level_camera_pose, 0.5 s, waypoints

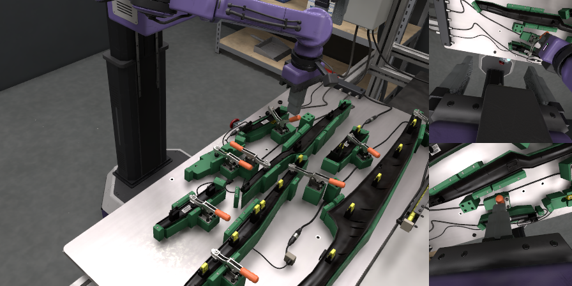R 235 570 833, 0 100 1, -78 0 -63, 0. L 302 403 953, 0 100 0, -65 0 -76, 94. Camera 682, 4 64 77, 100 -7 0
R559643458500600501422500437000 L575601488500600500435500424094

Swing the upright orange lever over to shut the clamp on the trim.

R563649453500600500422500437000
